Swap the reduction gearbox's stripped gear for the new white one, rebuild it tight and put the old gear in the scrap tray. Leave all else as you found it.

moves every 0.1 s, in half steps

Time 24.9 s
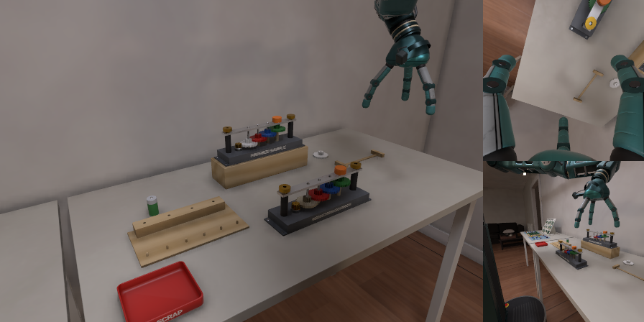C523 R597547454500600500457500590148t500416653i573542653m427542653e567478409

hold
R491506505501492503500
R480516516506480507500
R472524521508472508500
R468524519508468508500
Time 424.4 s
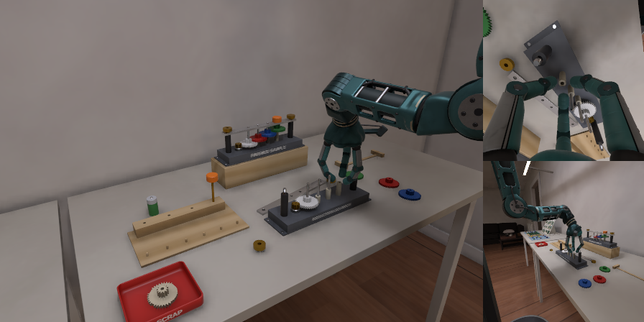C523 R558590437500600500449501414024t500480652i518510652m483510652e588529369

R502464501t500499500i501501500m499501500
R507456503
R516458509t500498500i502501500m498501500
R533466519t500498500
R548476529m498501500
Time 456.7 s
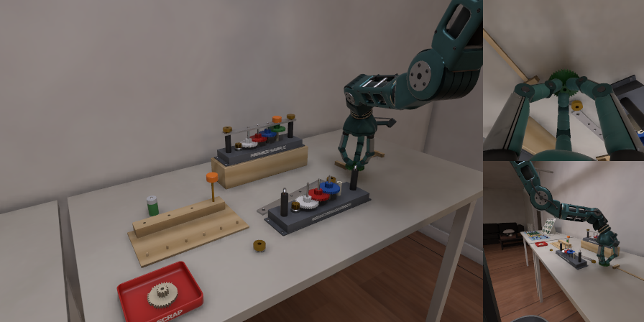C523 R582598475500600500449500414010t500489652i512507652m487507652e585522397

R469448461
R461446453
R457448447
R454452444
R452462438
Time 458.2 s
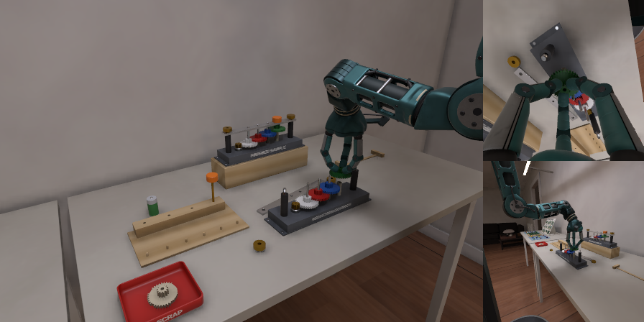C523 R558584437500600500449500414010t500489652i512507652m487507652e588529369

R497516501
R500510500i480490487m520489487
Ri480490487m520489487
Rt500514492i480490487m521489487
Ri480490487m521489487
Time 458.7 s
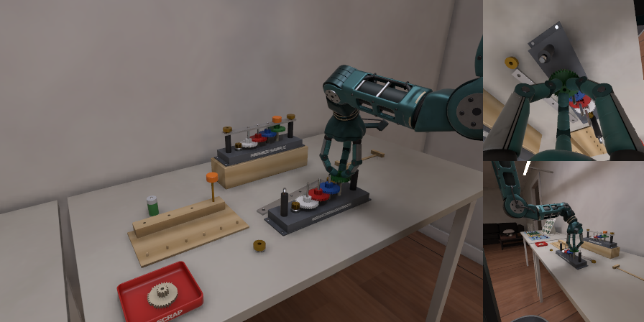C523 R558587437500600500449500414010t500488652i512507652m487507652e588529369

Ri480490487m520489487
R500502500i480490487m520489487
R500504500i480490487m521489487
R500506500i480490487m521489487
R500506500i480490487m521489487
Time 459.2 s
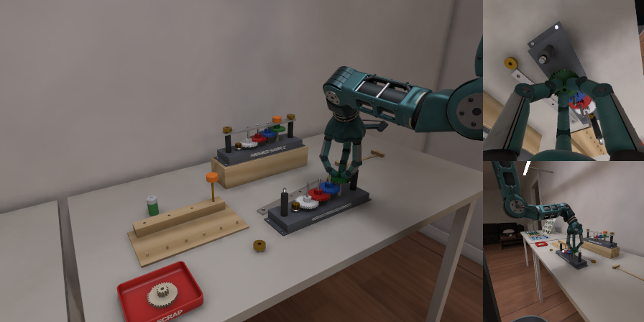C523 R558587437500600500449500414010t500489652i512507652m487507652e588529369

R500506500i480490488m521489487
R498504499i480490488m521489487
R498504499i480490488m521489487
R500504500i480490487m521489487
Ri480490487m521489487
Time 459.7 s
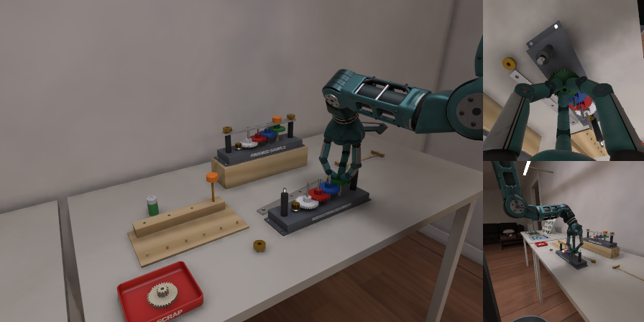C523 R558589437500600500449500414010t500489652i512507652m487507652e588529369

R500502500i480490487m521489487
R500502500i480490487m521489487
R500502500i480491488m521489487
R500502500i480491488m521489487
Ri480491487m521489486
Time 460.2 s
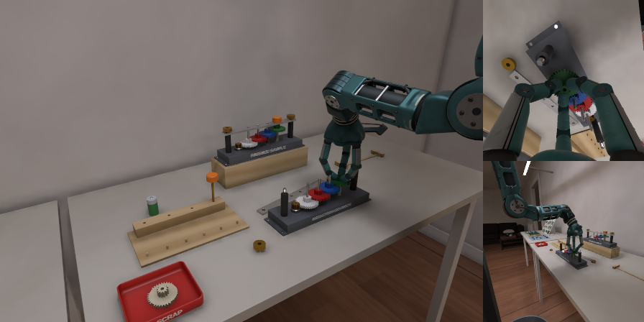C523 R558590437500600500449500414010t500489652i512507652m487507652e588529369

Ri480491487m521489487
Ri480491488m521489487
Ri480491488m521489487
Ri480491488m521489487
R500502500i480491488m521489487
Ri480491488m521489487
Ri480491488m521489487
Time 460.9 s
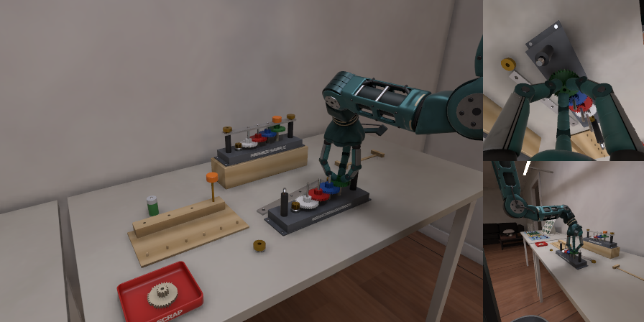C523 R558590437500600500449500414010t500489652i512507652m487507652e588529369

Ri480491488m521489487
Ri480491488m521489487
Rt500512494i482492489m519490488
Rt500509496i485495492m515492491
Rt500507497i488496494m513494493
Rt500505497i490497495m511495494
Rt500504498i492498496m509496495
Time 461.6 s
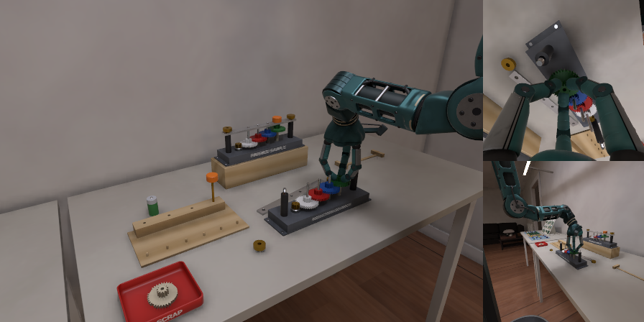C523 R558590437500600500449500414011t500488652i512507652m487508652e588529369

Rt500503499i492498497m508496496
Ri493499497m508497496
Rt500502499i495499498m505497497
R500500500t500501499i498500499m502499499
Rt500500499i501500500m499500500
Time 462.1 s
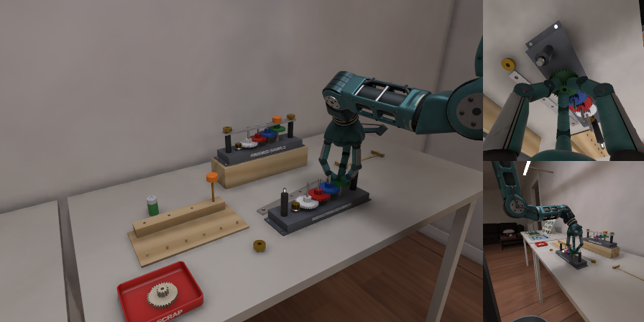C523 R558590437500600500449500414013t500487653i513508652m486508652e588529369

Rt500499500
Rt500498500i501501500m499501500
Rt500497500i502501500m498501500
Rt500493500i505503500m496503500
Ri504502500
Rm499501500
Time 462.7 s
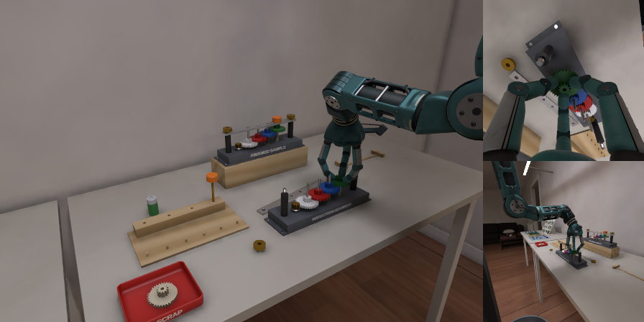C523 R558590437500600500449500414024t500480652i517510652m482510652e588529369

Rt500499500
R500498500
hold
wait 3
R500498500
hold
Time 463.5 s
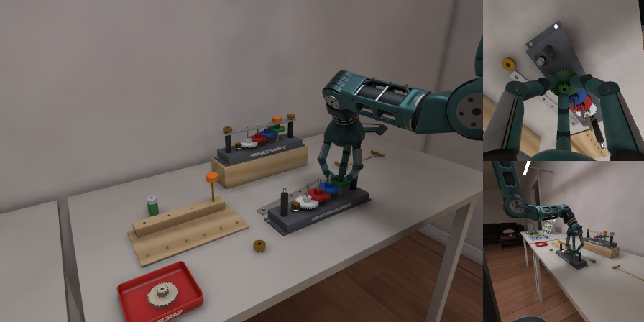C523 R558589437500600500449500414025t500479652i518510652m482510652e588529369

hold
hold
R500498500
R500496500
R500494500
R500494500
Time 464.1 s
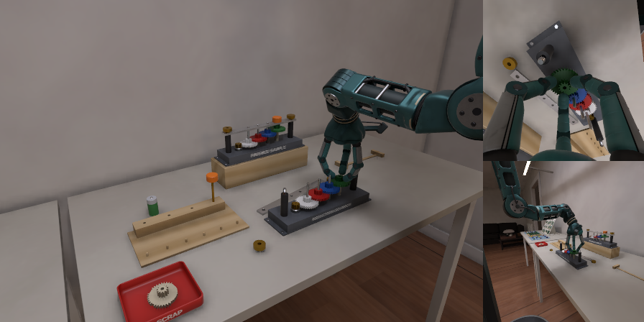C523 R558588437500600500449500414025t500479652i518510652m482510652e588529369

R500494500
R498492499
R498484499
R500478500
R500484500
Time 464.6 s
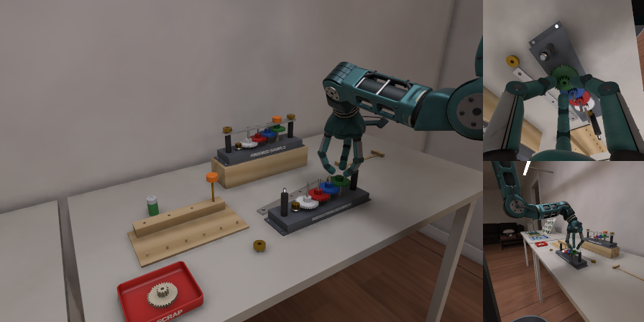C523 R557585437500600500449500414025t500479652i518510652m482510652e588529369

hold
hold
hold
R492486503t500497500i502501500m497502500
R483474508
R472480514500496500500t500492500i507504500m493504500
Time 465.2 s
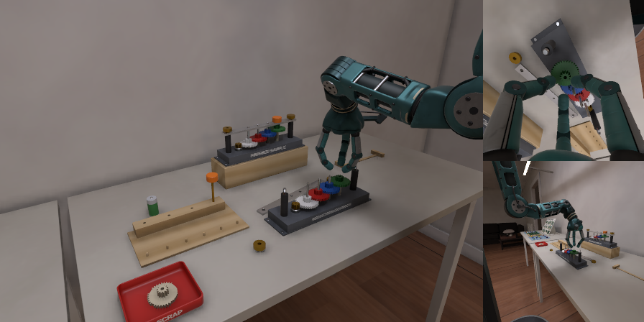C523 R556581438500600500449500414029t500477652i519511652m480511652e587528370

R464492519500492500500t500498500i503501500m498501500
R456498522500492500500t500494500i506503500m494503500
R450500525500492500500t500498500i503501500m498501500
R445502527500492500500t500492500i507504500m493504500
R443504528500490500500t500498500i502501500m498501500
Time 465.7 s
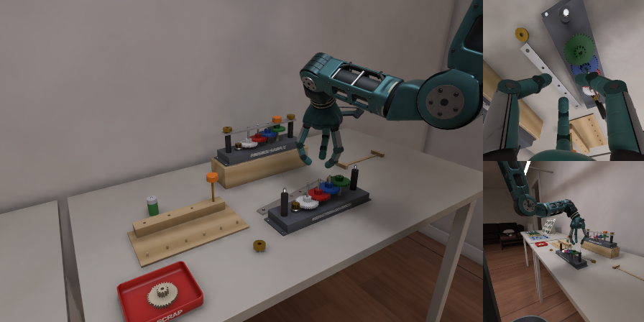C523 R544581444500600500456500410044t500469653i526515652m474515652e579526379

R443508528500490500500t500494500i506503500m494503500
R446514525499492502500t500498500i502501500m498501500
R449516522499492502500t500493500i507504500m493504500
R455516518t500489500i510506500m490506500
R474510511502496501500t500485500i514508500m486508500
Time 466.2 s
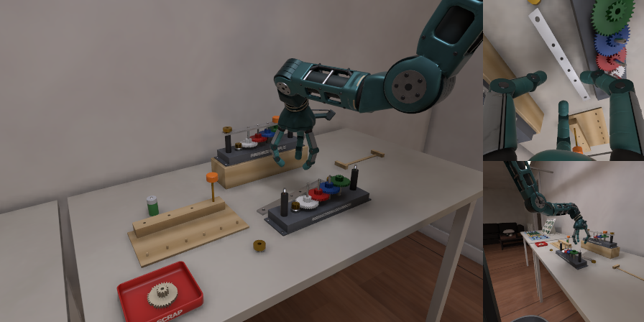C523 R529584450500600499463499407063t500460653i534520653m466520653e569522387

R492504503t500483500i515509500m485509500
Rt500487500i512507500m488507500
hold
hold
R500500500
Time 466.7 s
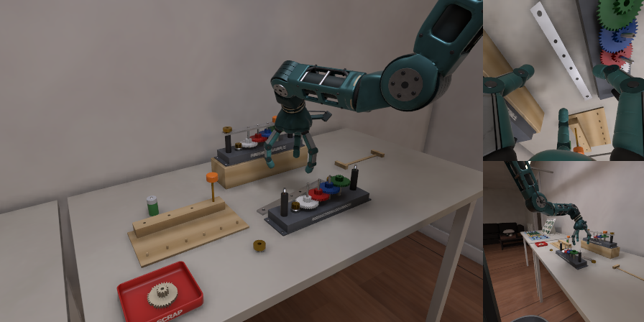C523 R528585451500600500464500407099t500442653i550529653m450529653e568522388

Rt500498500i502501500m498501500
Rt500492501i507504501m493504501
Rt500483501i515509501m485509501
Rt500481501i519511500m481511500
Rt500483499i516509499m484509499
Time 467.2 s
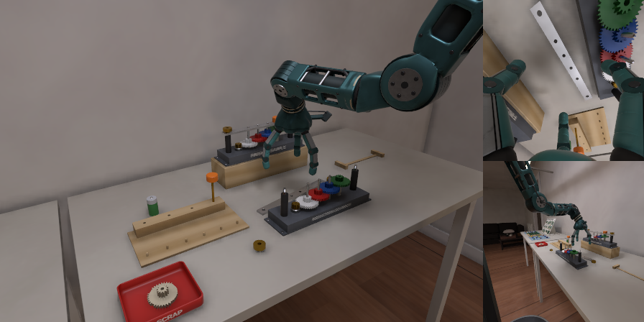C523 R528585451500600500464500407132t500426654i564537654m436537654e568522388

Rt500490498
Rt500495499
hold
hold
R499502502t500511500i495497500m505497500
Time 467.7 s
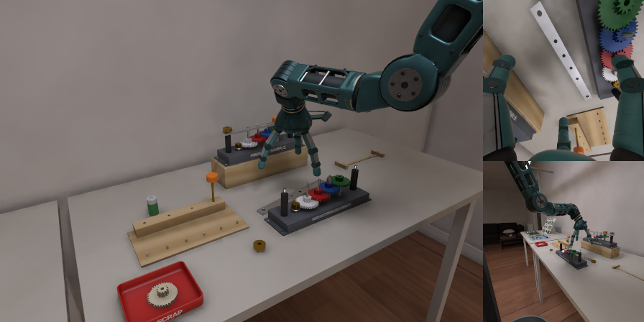C523 R528585451500600500464500407148t500416653i573542653m427542653e568522388

R497504501t500513500i490494500m510494500
R497506503t500511499i491495499m509495499
R495506502t500507499i492495499m509495499
R495506502t500505500i491495500m509495500
R495506502t500504500i490494500m510494500
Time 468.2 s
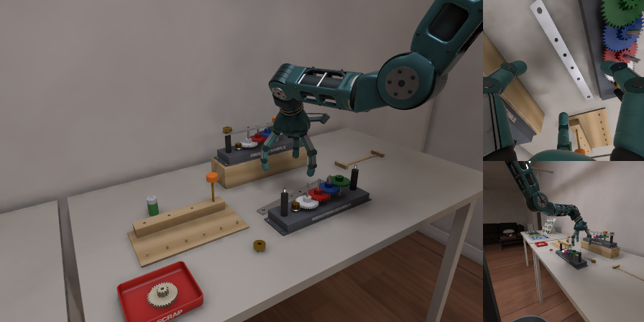C523 R527587451500600500464500407118t500432652i558533653m442533653e567521388

R497504503t500505500i490494500m511494500
R497506501t500506500i490494500m510494500
R497520501t500507500i490494500m510494500
R498532499t500508500i490494500m510494500
R500538500t500508500i490494499m509495499
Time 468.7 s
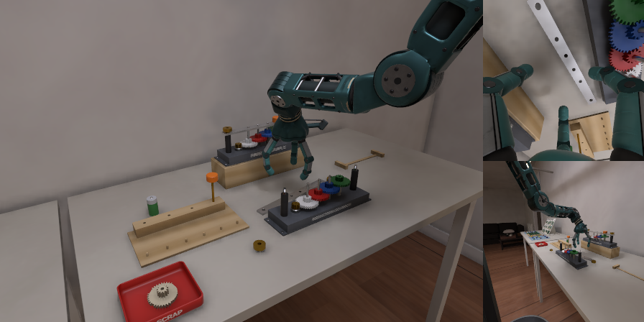C523 R526592452500600500464500407087t500442652i543525653m458524652e566520390

R500538500t500509500i496498500m504498500
R502536501t500509500i497498499m503498499
R500534500t500510499
R500522500t500510499i484491496m516491496
Rt500501500i499499499m501500499
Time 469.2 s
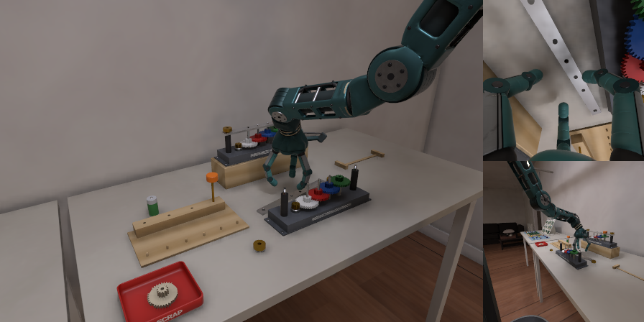C523 R527600452500600500464500407061t500457652i532518650m469518650e564519392

Rt500501499i502501500m497501500
Ri507504501
R501500498m497502501
R503504497
R504508495
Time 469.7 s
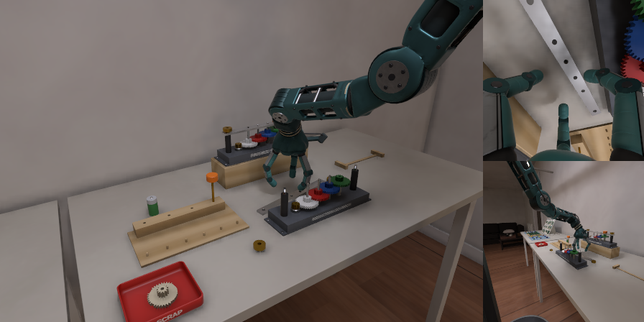C523 R527600451500600500464500407070t500457651i537522651m462522651e564519391

R505512493
R505512493
R504512495
R502512496
R500514500
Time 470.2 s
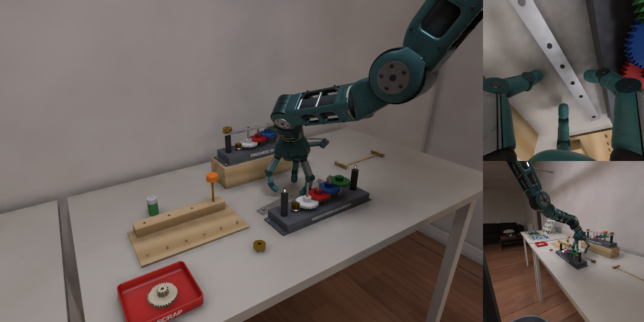C523 R528604450500600500464500407070t500457651i537522651m462522651e564519391

R499512502
R500506500
hold
hold
R500500500
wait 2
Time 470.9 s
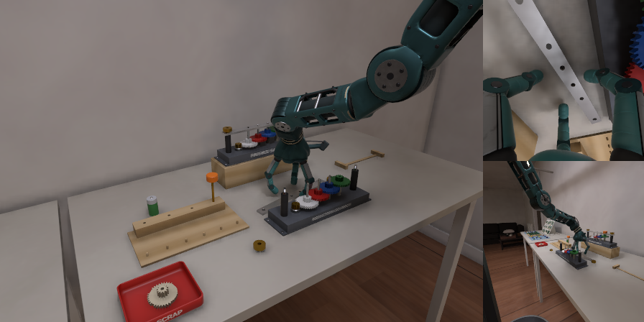C523 R528605450500600500464500407070t500457651i537522651m462522651e564519392

R498504504
R498508506
R496510505
R496510505
R495506507
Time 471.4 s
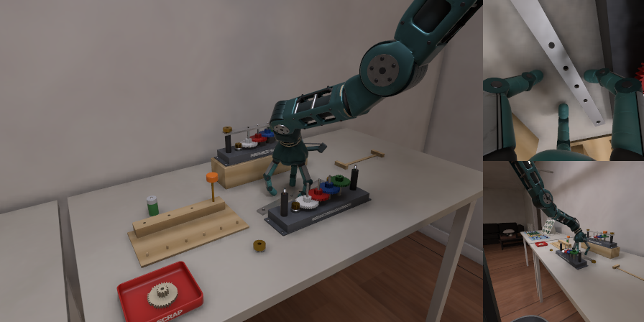C523 R527607451500600500464500407070t500457651i537522651m462522651e561517394

R495502507
R496500505
R496500505
R495500507
R495500507
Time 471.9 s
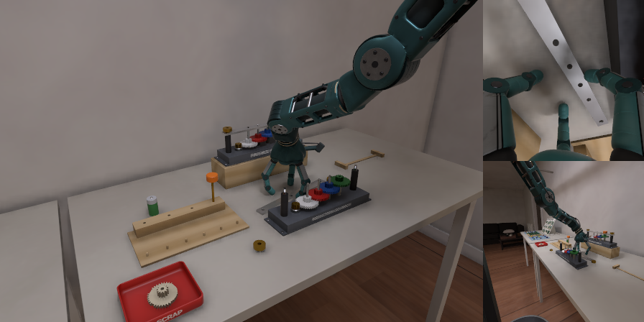C523 R526607453500600500464500407070t500457651i538522651m463522651e559514397

R495500507
R496502505
hold
hold
R498500504
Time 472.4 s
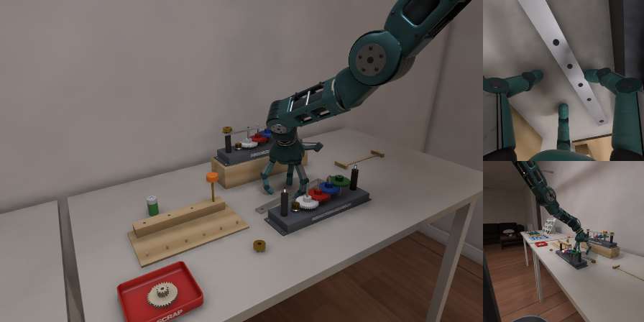C523 R525607454500600500464500407070t500457651i538522651m463521651e557513398

Ri499499500
R498502504i498499501
hold
R504500495
R509498489t500503496i499499500m502499496
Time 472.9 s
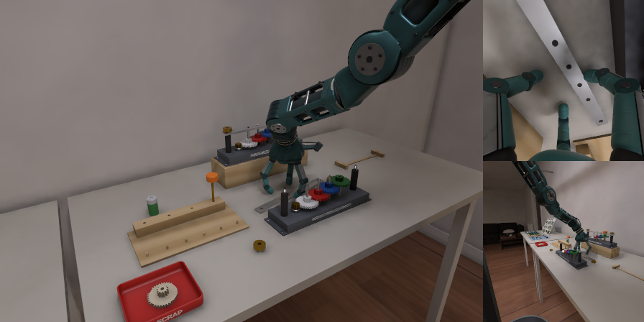C523 R525607454500600500464500407069t500457651i537521652m463522651e557513399

R513498486t500505498i495497499m505497499
R511498485t500518495i477487491m523487492
R507498490t500531487i460477476m538478479
Rt500497497i504502495m497502496
R500500500t500497497i503502496m497502496
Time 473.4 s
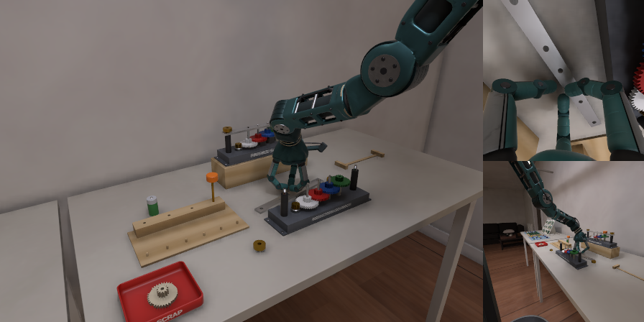C523 R527607451500600500464500407025t500474643i516509641m484509640e562517394

Rt500490499i514508498m487508498
Rt500497495i508505495m492505495
Rt500494498i509505500m491505500
Rt500495499i507504502m493504502
hold
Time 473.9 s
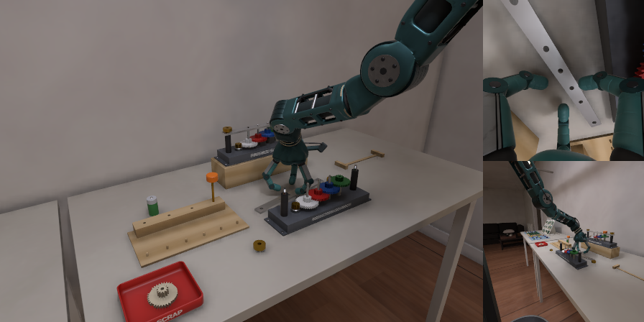C523 R527607451500600500464500407050t500466639i529517639m471517639e562517394

hold
Rt500504498i498499498m502499498
R500502500i497498499m503498499
R501504498t500510495i487493494m513493494
R500504500t500500499i499499499m501499499
R500504500t500507496i489494493m511494493
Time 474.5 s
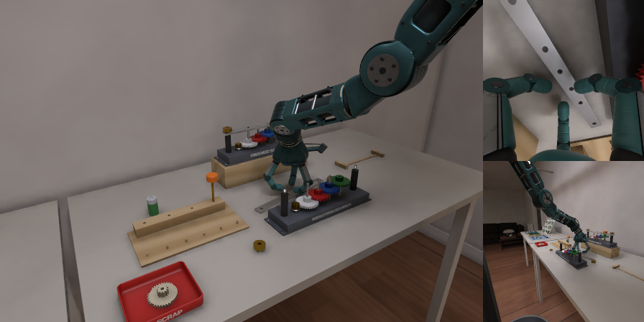C523 R527607451500600500464500407035t500473635i522513636m478513635e561517394

R500504500t500496501i505503501m495503501
R500506500
hold
R500504500
hold
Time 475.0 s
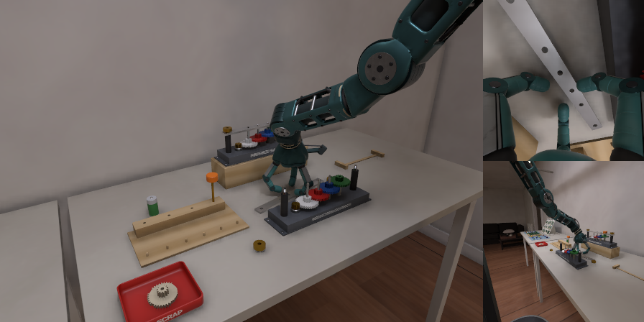C523 R527609451500600500464500407044t500469636i526515636m474515636e560516395

hold
hold
R500504500
R500506500
R500508500
R500508500
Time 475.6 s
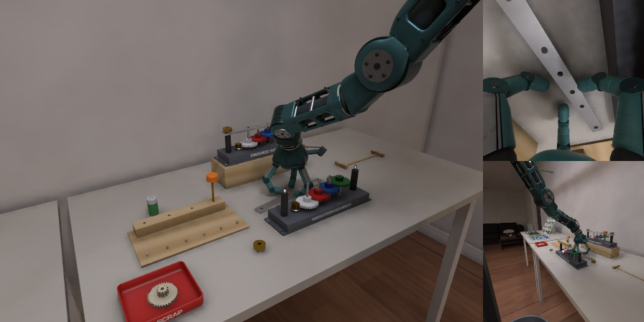C523 R527610451500600500464500407044t500469636i526515636m474515636e559515396

R500506500
R500504500
R500504500
hold
R500502500
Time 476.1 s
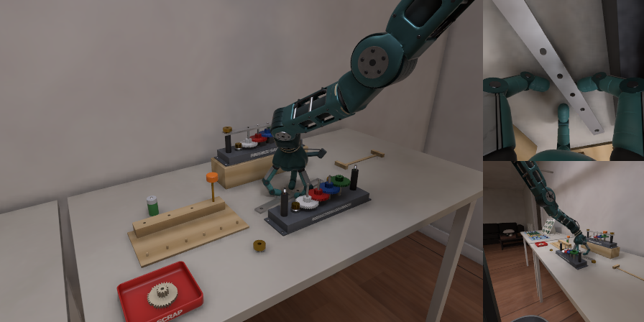C523 R527611451500600500464500407044t500469636i526515636m474515636e558514397

hold
hold
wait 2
R500502500
hold
Rt500499501i499499500m501499500
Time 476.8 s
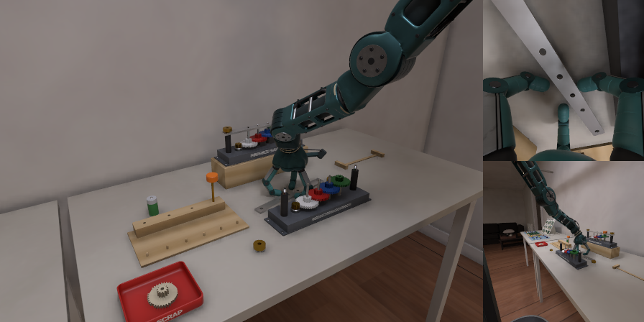C523 R527612451500600500464500407044t500469636i526515636m474515636e558513398

Rt500504499i493496497m507496497
Rt500508497i488493494m512493494
Rt500508496
Rt500501499i497498499m503498499
Rt500499500i496497498
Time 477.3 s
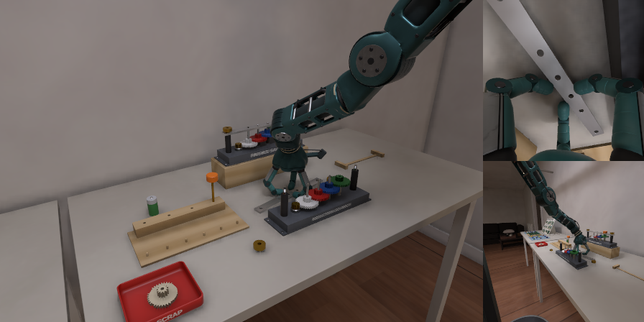C523 R527612451500600500464500407032t500475634i522513634m480512634e558513398

hold
Rm503498498
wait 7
R500498500
R500494500
R500490500
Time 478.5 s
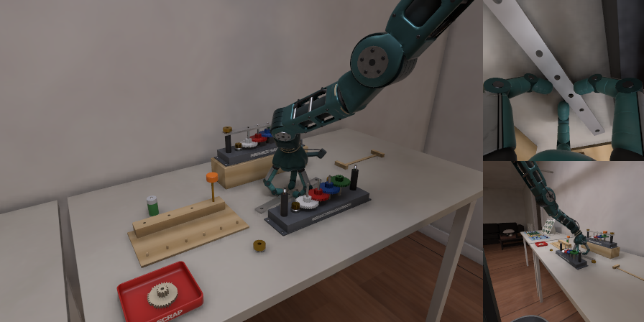C523 R527611451500600500464500407033t500474634i522512634m480512634e558514397

R501490498t500505499i492495498m507496498
hold
hold
R500498500i491495495
hold
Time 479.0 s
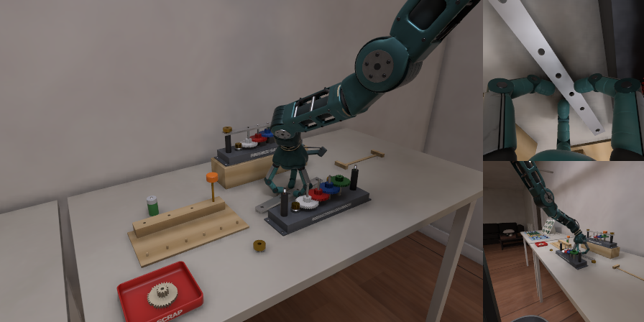C523 R527610451500600500464500407029t500478634i522513637m482510634e560515396

hold
hold
hold
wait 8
R502492501
R502484501
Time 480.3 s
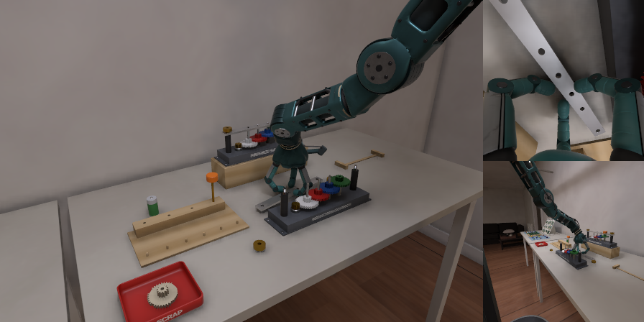C523 R527609451500600500464500407029t500478634i522513637m483510634e560516395

R499480502
R500480500
R500482500
R498484499
R498488499
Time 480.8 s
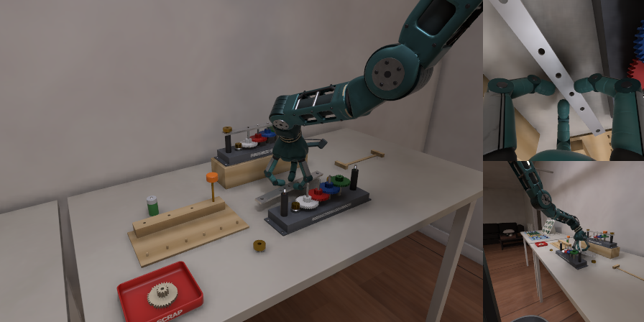C523 R527604451500600500464500407029t500478634i522513637m483510634e563518393

hold
hold
hold
R500492500498502499500
R500486500
R499482502499504497500
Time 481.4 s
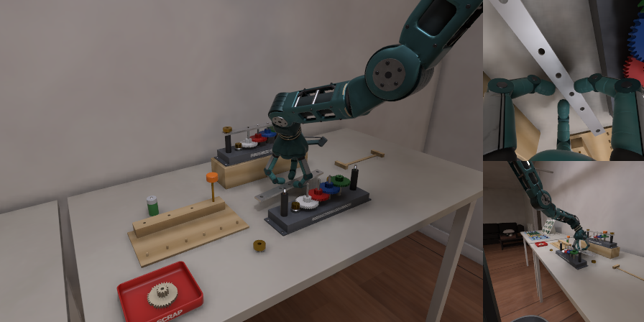C523 R527602451500600499463499407029t500478634i522513637m483510634e563518392

R502480501497506497500
R500474500497506497500
R501474498497506497500
R501474498497506497500t500501500
R501472498495508496500
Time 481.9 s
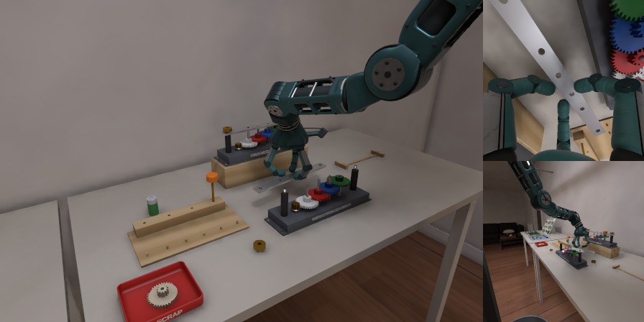C523 R527596451503600497458499409029t500478634i522513637m483510634e563518392

R503468499495508496500
R505466498495510496500
R510468498495510496500
R512468497496510494500
R517474492496508494500
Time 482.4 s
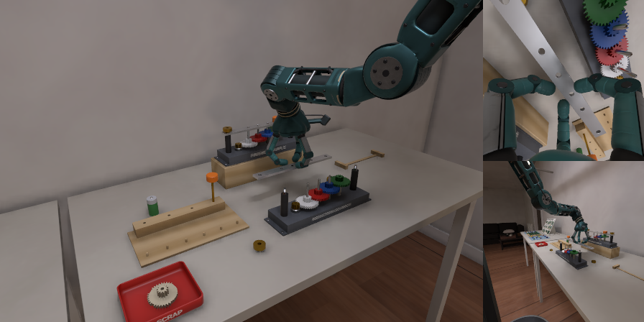C523 R529587450507600493450497414029t500478634i522513637m483510634e562518393

R518478488495508496500
R520486484
R519490482
R517494481
R513498484
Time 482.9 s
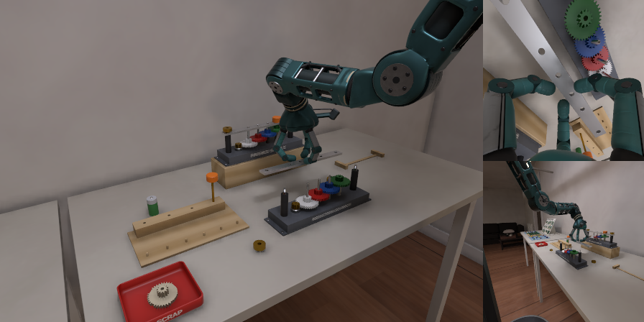C523 R534584446508599491447496415029t500478634i522513637m483510634e566520390

R508500491
hold
hold
hold
R504500495
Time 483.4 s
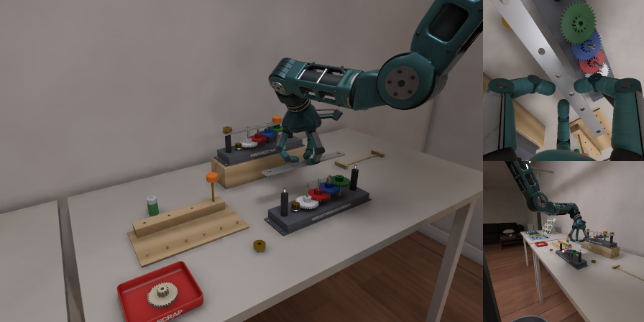C523 R535584445508599490447496415029t500478634i522513637m483510634e567521388

R508498486
R510498481501500498500
R510500481
R511500479501500498500
R512500477501500498500
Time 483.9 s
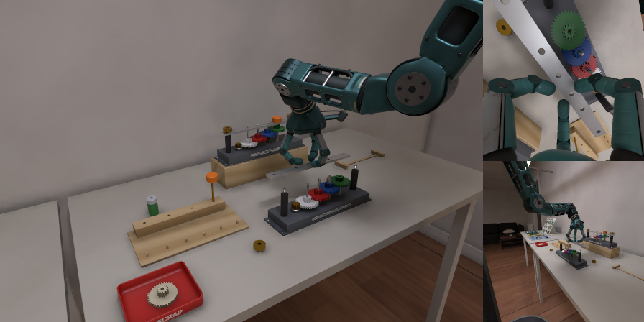C523 R538584440509599491447497415029t500478634i522513637m483510634e570523384

R514500478
R515500476
R514502478
R510504481
R509502484
